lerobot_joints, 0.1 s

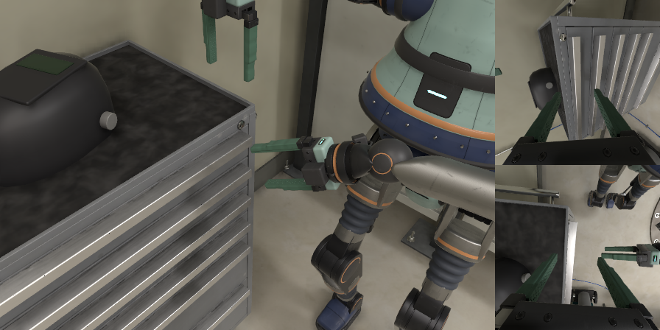R joints 93 60 -65 111 -78 115 -127, 379 -285 1130, 0 0 -100, 0 100 0, 80. L joints 70 19 -95 102 -136 21 -65, 406 -172 978, 22 -87 -44, -6 44 -90, 65. Torso joints 390. Camera 878 215 1518, -55 -51 -66, -68 74 1
{"right_j1.pos": 92.9, "right_j2.pos": 60.4, "right_j3.pos": -64.9, "right_j4.pos": 110.8, "right_j5.pos": -78.0, "right_j6.pos": 115.1, "right_j7.pos": -126.5, "right_grip.pos": 100, "left_j1.pos": 70.5, "left_j2.pos": 18.6, "left_j3.pos": -95.3, "left_j4.pos": 102.4, "left_j5.pos": -135.9, "left_j6.pos": 21.2, "left_j7.pos": -64.9, "left_grip.pos": 81, "t1.pos": 389.5}

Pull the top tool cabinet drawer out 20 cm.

{"right_j1.pos": 92.9, "right_j2.pos": 60.4, "right_j3.pos": -64.9, "right_j4.pos": 110.8, "right_j5.pos": -78.0, "right_j6.pos": 115.1, "right_j7.pos": -126.5, "right_grip.pos": 100, "left_j1.pos": 57.4, "left_j2.pos": 16.7, "left_j3.pos": -89.3, "left_j4.pos": 97.8, "left_j5.pos": -148.3, "left_j6.pos": 15.8, "left_j7.pos": -64.8, "left_grip.pos": 81, "t1.pos": 389.6}
